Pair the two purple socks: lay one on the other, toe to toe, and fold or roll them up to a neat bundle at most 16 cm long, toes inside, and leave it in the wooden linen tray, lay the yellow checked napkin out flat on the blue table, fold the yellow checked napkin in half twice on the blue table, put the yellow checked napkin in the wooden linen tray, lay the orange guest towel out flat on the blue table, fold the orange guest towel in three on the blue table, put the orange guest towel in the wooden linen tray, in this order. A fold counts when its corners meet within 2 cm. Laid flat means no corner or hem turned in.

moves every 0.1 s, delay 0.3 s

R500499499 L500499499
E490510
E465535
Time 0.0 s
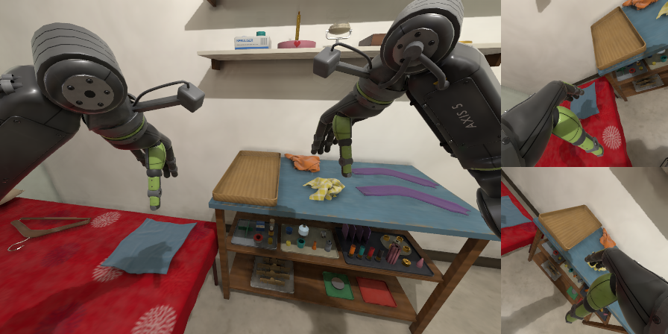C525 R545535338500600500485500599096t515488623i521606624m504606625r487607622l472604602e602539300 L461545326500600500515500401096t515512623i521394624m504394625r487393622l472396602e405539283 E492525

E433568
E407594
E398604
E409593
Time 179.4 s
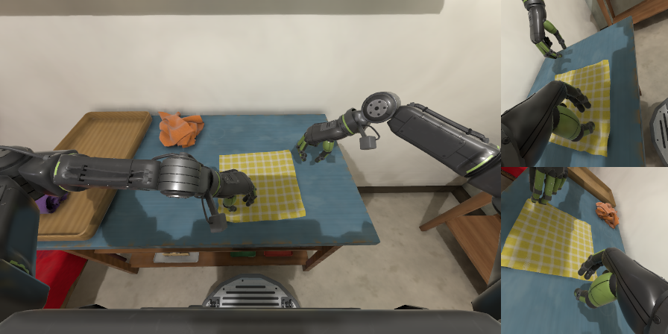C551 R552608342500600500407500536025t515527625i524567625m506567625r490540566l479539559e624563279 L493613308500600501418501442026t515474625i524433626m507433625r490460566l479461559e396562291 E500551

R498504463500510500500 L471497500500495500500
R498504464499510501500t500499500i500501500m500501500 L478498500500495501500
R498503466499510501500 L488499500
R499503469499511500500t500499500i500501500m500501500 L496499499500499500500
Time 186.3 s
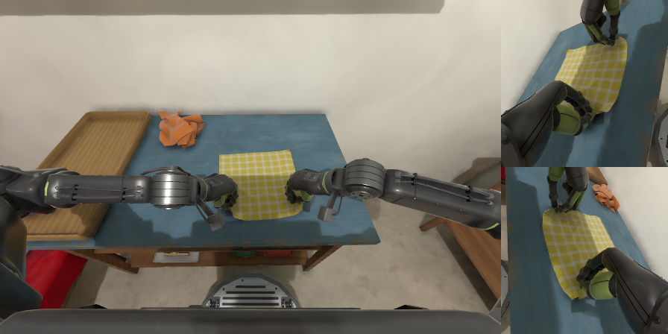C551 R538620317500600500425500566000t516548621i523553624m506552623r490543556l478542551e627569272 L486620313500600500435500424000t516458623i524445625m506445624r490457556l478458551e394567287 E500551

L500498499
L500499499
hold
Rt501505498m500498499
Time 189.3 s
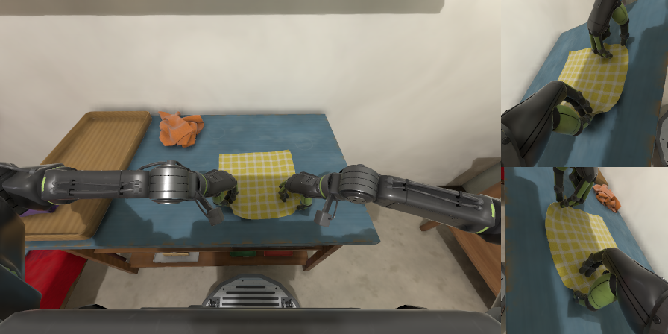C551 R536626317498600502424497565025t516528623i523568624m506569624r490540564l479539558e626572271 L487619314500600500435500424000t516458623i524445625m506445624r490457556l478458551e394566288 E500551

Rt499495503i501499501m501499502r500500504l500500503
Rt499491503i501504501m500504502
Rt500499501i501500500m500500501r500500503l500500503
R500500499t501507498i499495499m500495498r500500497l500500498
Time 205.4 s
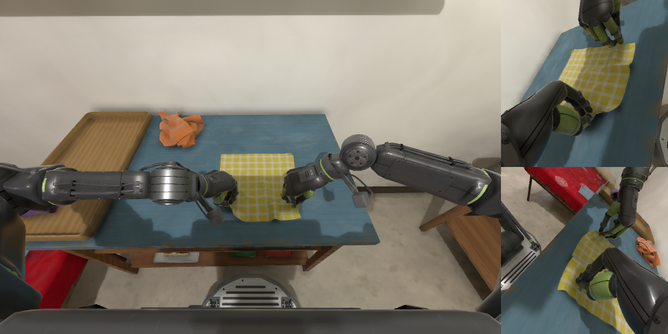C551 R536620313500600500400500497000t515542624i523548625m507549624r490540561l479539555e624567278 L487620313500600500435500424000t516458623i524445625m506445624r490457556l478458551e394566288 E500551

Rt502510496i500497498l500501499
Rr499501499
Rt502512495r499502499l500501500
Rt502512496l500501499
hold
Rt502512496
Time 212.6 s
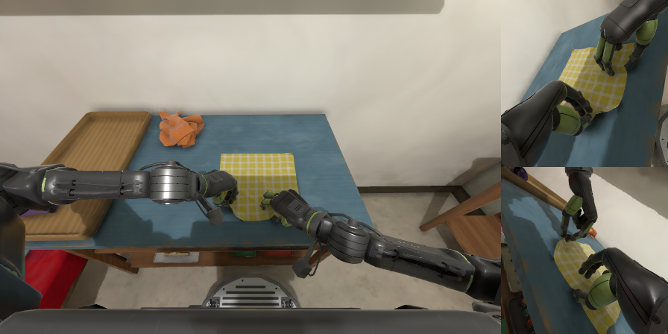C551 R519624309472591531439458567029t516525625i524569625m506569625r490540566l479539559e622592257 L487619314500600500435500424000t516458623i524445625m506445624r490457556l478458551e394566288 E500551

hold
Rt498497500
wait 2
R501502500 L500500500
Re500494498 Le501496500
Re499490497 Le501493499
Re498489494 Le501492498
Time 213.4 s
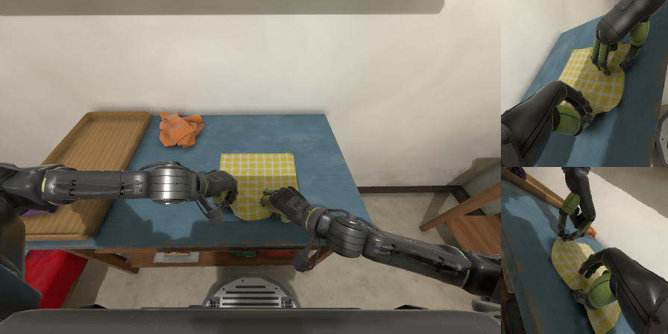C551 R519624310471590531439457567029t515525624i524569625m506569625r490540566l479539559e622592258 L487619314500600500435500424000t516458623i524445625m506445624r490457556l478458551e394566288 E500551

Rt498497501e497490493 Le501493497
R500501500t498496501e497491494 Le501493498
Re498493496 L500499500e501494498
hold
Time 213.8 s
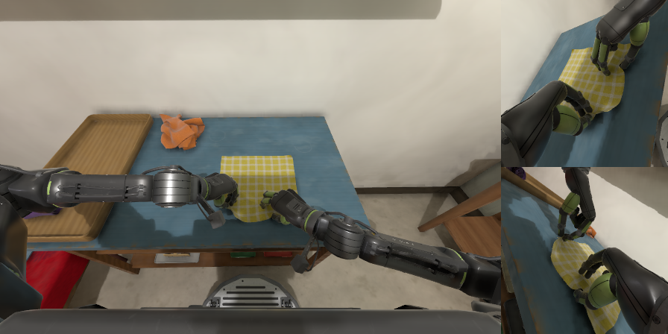C551 R519631310471591531439458567029t515525624i524569625m506569625r490540566l479539559e621594256 L487626314500600500435500424000t516458623i524445625m506445624r490457556l478458551e394569287 E500551

hold
L500499499
Rt499496500
hold
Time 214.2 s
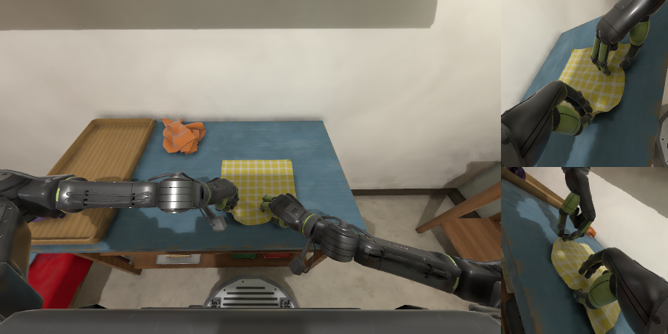C551 R519634310471591531439458567029t515525625i524569625m506569625r490540566l479539559e621595255 L487629314500600500435500424000t516458623i524445625m506445624r490457556l478458551e394571287 E500551

hold
R500500497498501498500t499494500i500501500m500502500
R500500494496502496500t499492500i500503500m500503500
R500499493495502495500t499491500
R500498493494503495500t500490501i500504500m500504500
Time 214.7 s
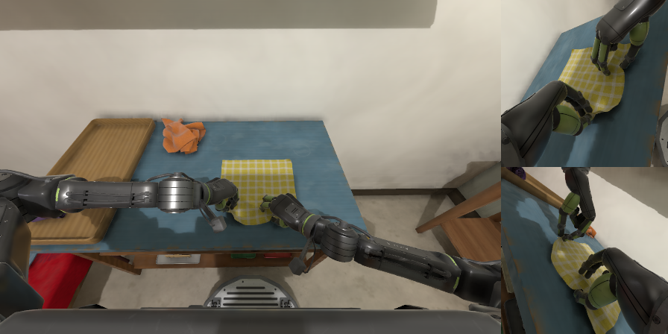C551 R520634310472591531439458567029t515525624i524569625m506569625r490540566l479539559e621595256 L487629314500600500435500424000t516458623i524445625m506445624r490457556l478458551e394571287 E500551

R503497496494505496500t500491501
R506497499494507496500t501491500i500504500m500505500
R510496501494509496500t501493500i500503500
R513496502494509496500t501498500i500505500m500504500
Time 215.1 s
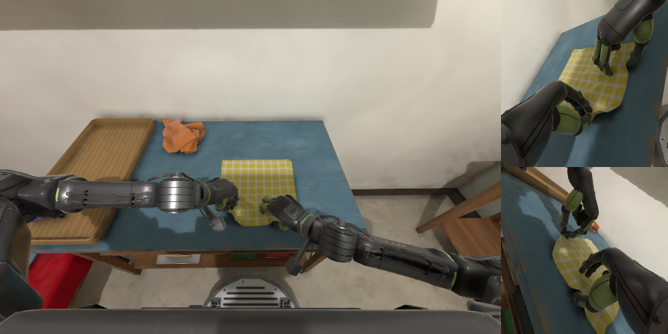C551 R520633307481595524440469574043t514516624i524574626m506574625r490540566l479539559e619596258 L487629314500600500435500424000t516458623i524445625m506445624r490457556l478458551e394571287 E500551

R514497503494509495500t501503500
R515498503494510495500t500503500i500503500m500503500
R515498502495512497500t500502500i500502500
R516499502496513498500t500499500i500503500m500503500
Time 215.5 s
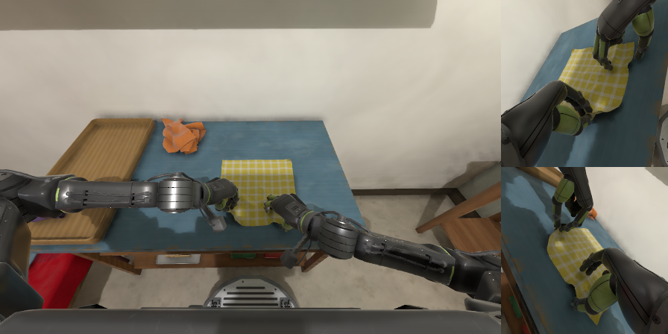C551 R526633308489598517449480584052t515511624i524579626m506579625r490540566l479539559e618596261 L487629314500600500435500424000t516458623i524445625m506445624r490457556l478458551e394571287 E500551

R516500501497513499500i500502500
R515501501497514499500t500498500i500503500m500503500
R514500501498514499500t500498500
R511500501498513499500i500501500
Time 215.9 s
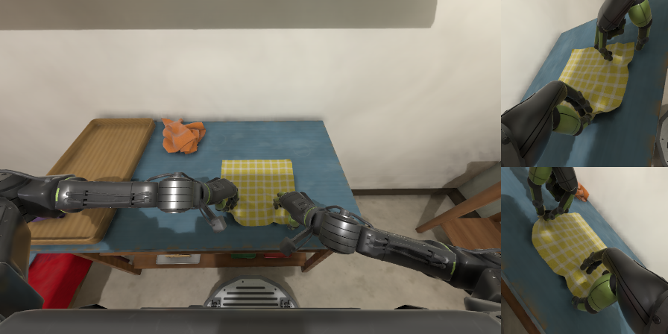C551 R533633309495599512465488593054t515512624i524582626m506582625r490540566l479539559e618596260 L487629313500600500435500424000t516458623i524445625m506445624r490457556l478458551e394571287 E500551

R506500501498508499500
hold
hold
hold
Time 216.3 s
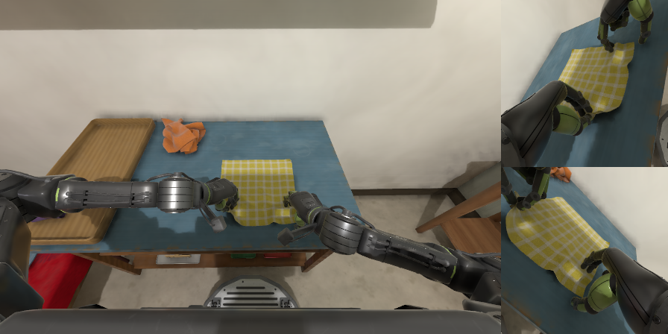C551 R538633309498600509482491598058t515511624i524583626m506583625r490540566l479539559e617598260 L487629314500600500435500424000t516458623i524445625m506445624r490457556l478458551e394571287 E500551

R501500502499501499500
R502500505497502499500e498496507
R502501506495502499500
R502501506495502499500
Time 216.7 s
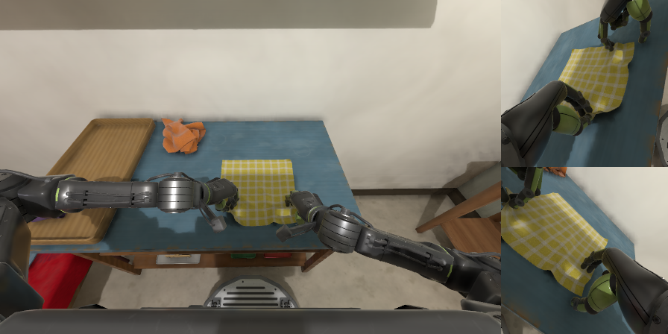C551 R538634310499600507483493598058t515510624i524583626m506583625r490540566l479539559e616598260 L487629314500600500435500424000t516458623i524445625m506445624r490457556l478458551e394571287 E500551

R502501503
R501502500
R500503499
R500502499
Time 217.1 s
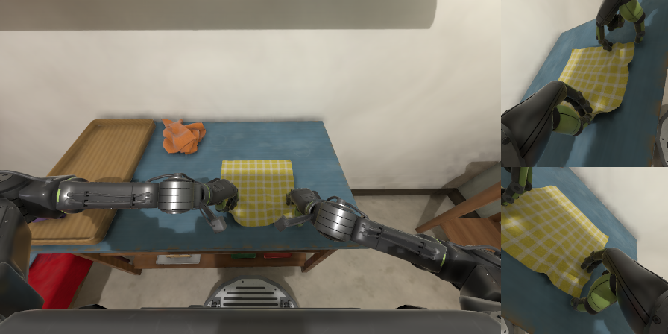C551 R539635312500600502485498599058t515510624i524583626m506584625r490540566l479539559e615598263 L487629313500600500435500424000t516458623i524445625m506445624r490457556l478458551e394571287 E500551

R500501499
R500501499t500501500
R500501500t500506500i500498500m500497500r500500499
R500500501t500504500i500496500m500496500r500501500
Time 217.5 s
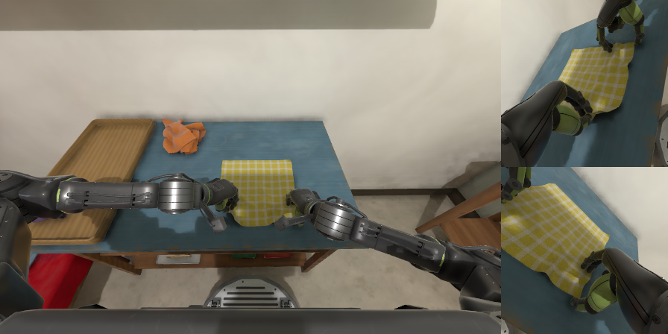C551 R539636312500600502485498599058t515510624i524583626m506584625r490540566l479539559e615598262 L487629313500600500435500424000t516458623i524445625m506445624r490457556l478458551e394571287 E500551

R499499501t500504500i500498500m500498500
R499499502501500500500t501509499i500495499m500496499r500501498l500500498
Rt501514498i499493499m500493498r500500497
R500499501t501510499i500494500m500494499r500500497l501500497
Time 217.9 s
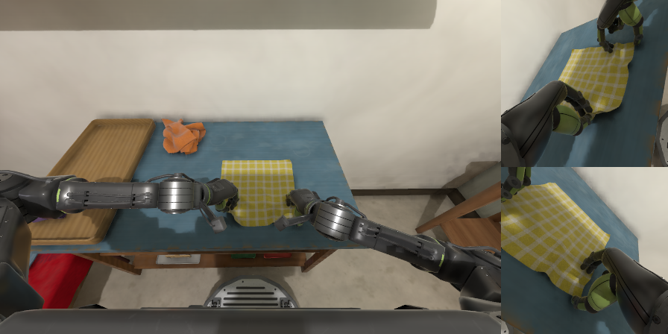C551 R539636313500600502485498599051t515514624i524580626m506580625r490541566l479539559e615598263 L487629314500600500435500424000t516458623i524445625m506445624r490457556l478458551e394571287 E500551

R500499501501500500500t500509499i500494500m500494500r500500497l501501497
Rt500506499i500495500m500495500r500500497
R500499500t500507499i500494500m500494500r500500497l500500498
R500499501501500501500t499494501i500501500m500502501r500499505l500499504
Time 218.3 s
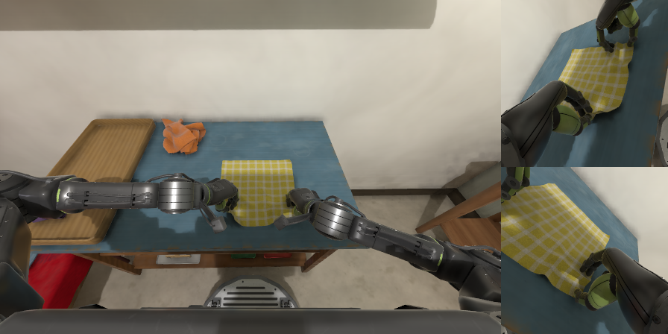C551 R539636314500600503485497599031t516527623i523573625m506574624r490541562l479539556e615598263 L487629313500600500435500424000t516458623i524445625m506445624r490457556l478458551e394571287 E500551

Rt499491502i500501500m500501501r500500503l500499503
R499500501501501500500t499494502i500501501r500500505l500500504
R499500501t500503500i500497500m500497500r500500501
R500500501501500500500t500500501i500498500m500498500r500500502
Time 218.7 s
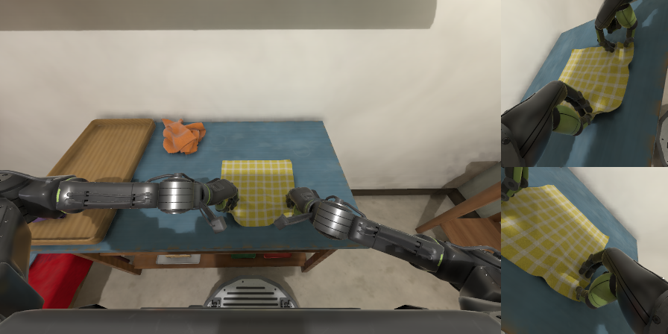C551 R539636314499600504485496599031t515525624i523571625m506572625r490540564l479539558e615598262 L487629313500600500435500424000t516458623i524445625m506445624r490457556l478458551e394571287 E500551

Rt501499500
hold
hold
R500500498502500500500
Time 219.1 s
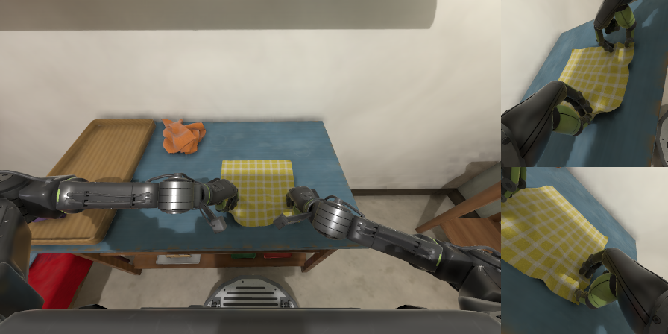C551 R539636315499600505486495599029t515525624i523569625m506569625r490540566l479539559e615598263 L487629314500600500435500424000t516458623i524445625m506445624r490457556l478458551e394571287 E500551

R500499498503500500500
R501499498504500500500t500498500
R501499498504500501500t500499500
R500500499t500504500i500498500m500498500r500500499
Rt500503500i500497500m500497500r499500500
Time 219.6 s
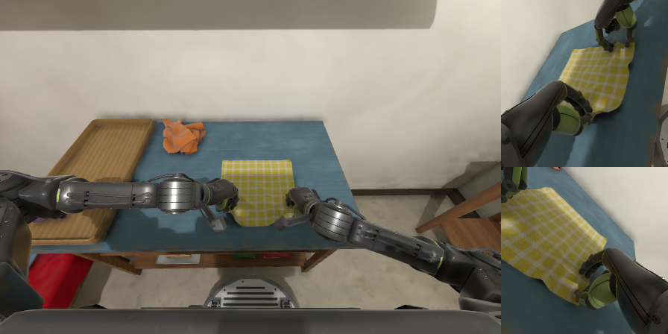C551 R539636315499600510486490599029t516525624i523569625m506569625r490540566l479539559e615599261 L487629313500600500435500424000t516458623i524445625m506445624r490457556l478458551e394571287 E500551

R499500501i500499500m500499500
R500500502t500502500i500497500m500497500
R500500502501500500500t500502500i500499500m500499500
R500500502t500503500i500496500m500496500r501500500
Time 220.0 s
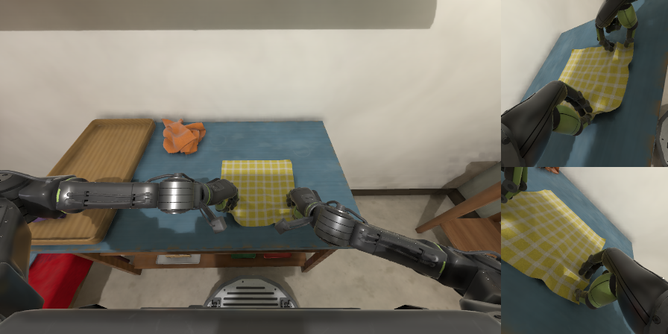C551 R539636315498599511486489598025t515527624i523567625m506567625r490540566l479539559e616599261 L487629314500600500435500424000t516458623i524445625m506445624r490457556l478458551e394571287 E500551

R499500501501500500500t499500500i500499500m500499500
Rt500505499i500497499m500497499r500500498l500500499
R500500499501500500500t500503500i500497500m500497500r499500500l500500501
R500499499502500500500i500496501m500496501r500500501l500500501
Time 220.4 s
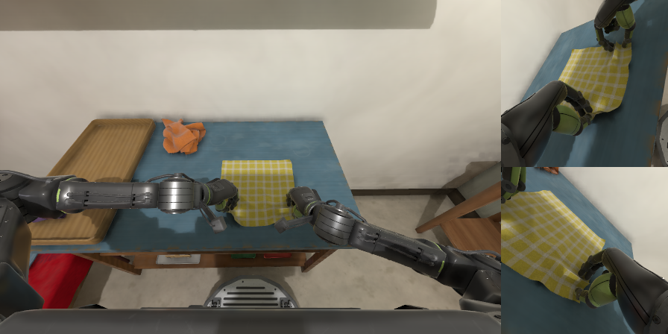C551 R539636316498599512486488598020t515529624i523564625m506564625r490540566l479539559e615599261 L487629314500600500435500424000t516458623i524445625m506445624r490457556l478458551e394571287 E500551

R500499499t500501501i500497501r500500501
R500499498501500500500t500502501i500495500m500495500
R501499498501500500500t500503501
R501500498t499500500i500498500m500499500
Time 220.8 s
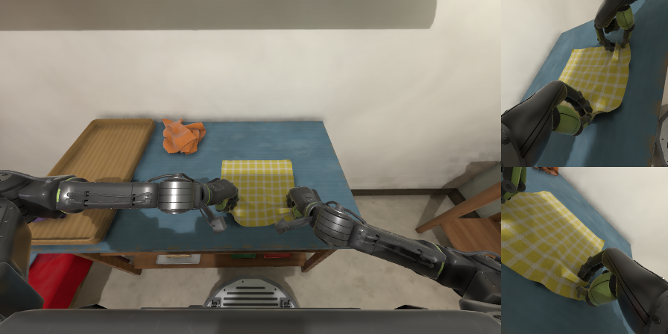C551 R539636316498599513486487598012t515533624i523560626m506560626r490540566l479539560e616599260 L487629314500600500435500424000t516458623i524445625m506445624r490457556l478458551e394571287 E500551

Rt500506498i500496499m500497499r500500499l500500499
Rt501511497i499493498m500494498r500500497l500500497
Rt501511497l501500497
Rt501507498r500500497
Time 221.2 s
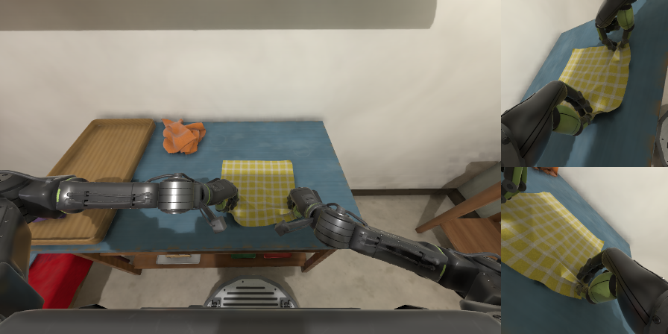C551 R539636315498599514486486598004t515537624i524555625m506556625r490540566l479539559e616599259 L487629314500600500435500424000t516458623i524445625m506445624r490457556l478458551e394571287 E500551

Rt500505498r500500497l501501498
Rt500507498l500500498
Rt501512495i499493497m500494497r500500497l500500498
Rt501513495i499492497r500500497l500500498
Rt501513495m500493497l500501498
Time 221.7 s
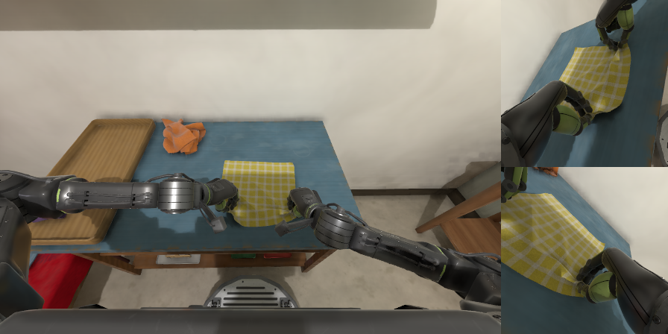C551 R539636315498599514486486598000t516540623i523554625m506554624r490540561l479540555e616599259 L487629314500600500435500424000t516458623i524445625m506445624r490457556l478458551e394571287 E500551

Rr500501497l500501498
Rl500501498
R499499499l500501498
R499496500499499500500r500501499
R500493501498499500500
R501490502498499500500t500513495r500501499
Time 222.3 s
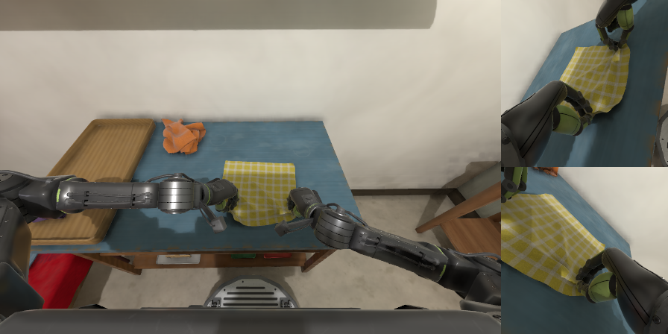C551 R539636315498599514486486598000t517541623i524553625m507552624r490541557l478541552e616599259 L487629314500600500435500424000t516458623i524445625m506445624r490457556l478458551e394571287 E500551

R500489502498499500500r500501499
R500489502498499499500
R499490502498499499500r499501499
R499491501498498500500
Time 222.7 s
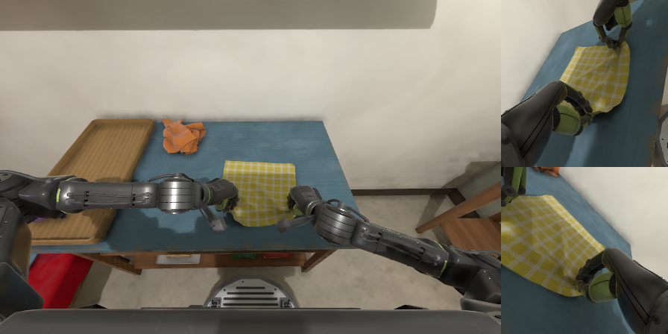C551 R539633316498599511484489598000t516541623i524553625m507552624r490542556l478541551e616597262 L487629313500600500435500424000t516458623i524445625m506445624r490457556l478458551e394571287 E500551

R500493500498499500500
hold
hold
hold
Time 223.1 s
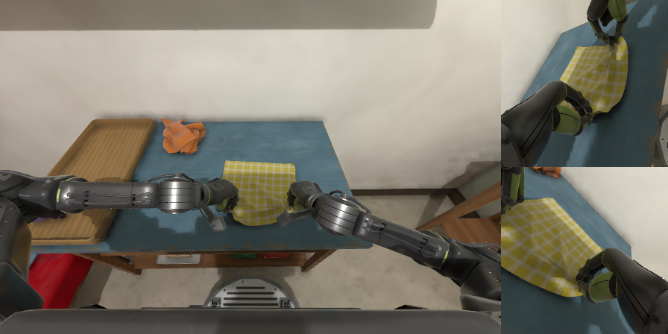C551 R539630317499600508482492598000t516541623i524553625m507552624r490543556l478542551e616596264 L487629313500600500435500424000t516458623i524445625m506445624r490457556l478458551e394571287 E500551

hold
R500497503499499500500 L500496503
R500494506 L500493508
R500492508500499500500 L500491511
R500492509500499500500 L500490513
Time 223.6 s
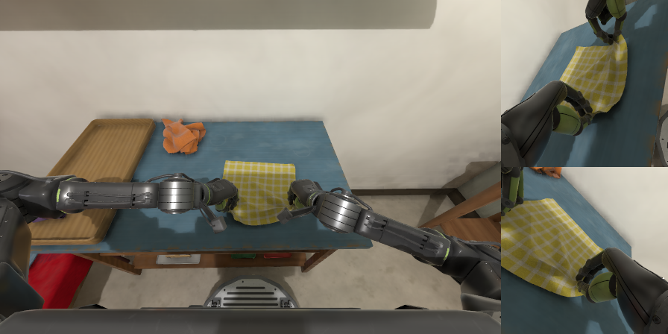C551 R539629317499600507482493598000t516541623i524553625m507552624r489543556l478542551e616596265 L487629314500600500435500424000t516458623i524445625m506445624r490457556l478458551e394571287 E500551

R500492510499498500500 L500489514
R501492511 L500489514
R501493511 L500491514
R501494510500499500500 L501491514
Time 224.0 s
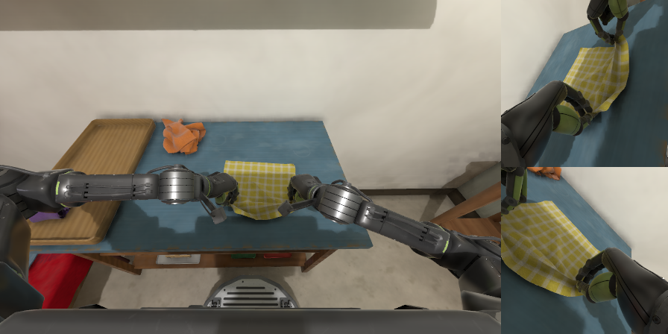C551 R539626321499600506480494598000t516541623i524553625m507552624r489543556l478542551e615594268 L487625320500600500435500424000t516458623i524445625m506445624r490457556l478458551e395568288 E500551

R501495509 L501492514
R501495510500499500500 L500493514
R500496510499498500500 L500494513
R500497509e500495507 L500495513
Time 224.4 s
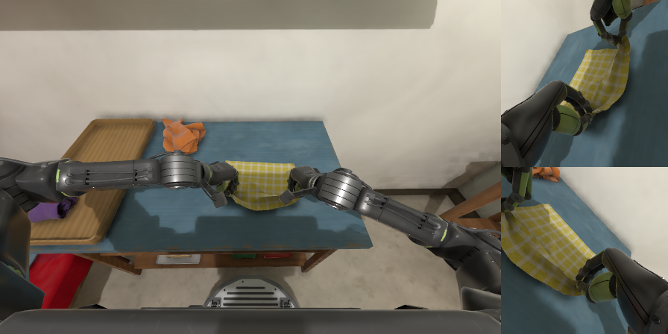C551 R539624326499600505479495598000t516541623i524553625m507552624r489543556l478542551e615593270 L487622325500600500435500424000t516458623i524445625m506445624r490457556l478458551e396565290 E500551

R501498509 L501495514
R501498509500499500500 L501495514
R500497509 L501496513
R500498509500499499500 L500498513e505495505
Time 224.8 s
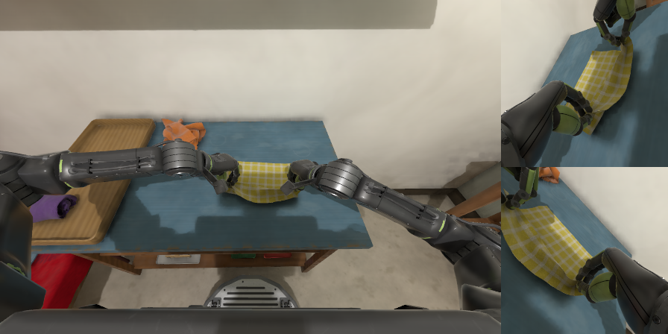C551 R540623330499600504477496597000t516541623i524553625m507552624r489543556l478542551e614591273 L487620332500600500435500424000t516458623i524445625m506445624r490457556l478458551e398564292 E500551

R501499509499499499500 L500500514
R501500510499499500500 L500501514
R501501511500499500500 L501503513
R500502510500498500500 L501504514
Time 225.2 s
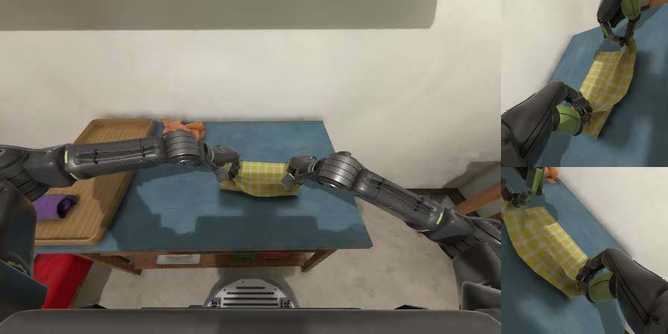C551 R540622334500600503476497597000t516541623i524553625m507552624r489543556l478542551e613591275 L487619338500600500435500424000t516458623i524445625m506445624r490457556l478458551e399562294 E500551

R500503510 L500505514
R501504510500499500500 L500505514
R501504510500499500500 L500506513
R501504510500499500500 L501506512
